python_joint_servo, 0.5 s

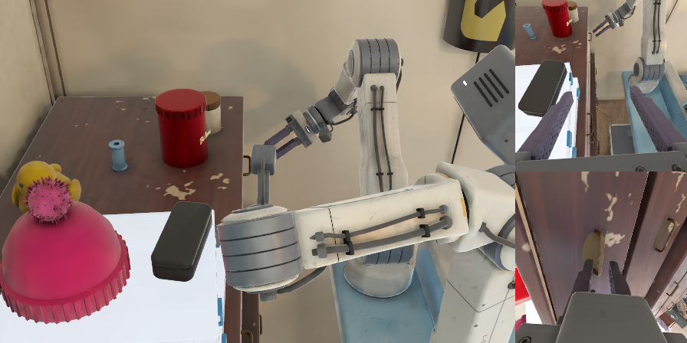R joints 87 32 105 59 76 -39, 500 -550 1338, 82 26 -51, -53 0 -85, 22. L joints 21 -12 98 54 112 85, 507 78 1637, -6 -82 -57, -99 0 10, 80. Torso joints 995. Camera 528 667 2120, -1 -83 -56, -100 1 0
right.servo_j([1.521, 0.561, 1.840, 1.023, 1.334, -0.675])
right.gripper.move(0.022)
left.servo_j([0.368, -0.201, 1.717, 0.937, 1.961, 1.484])
left.gripper.move(0.080)
torso.move(0.995)

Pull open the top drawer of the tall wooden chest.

right.servo_j([1.456, 0.578, 1.879, 1.080, 1.268, -0.703])
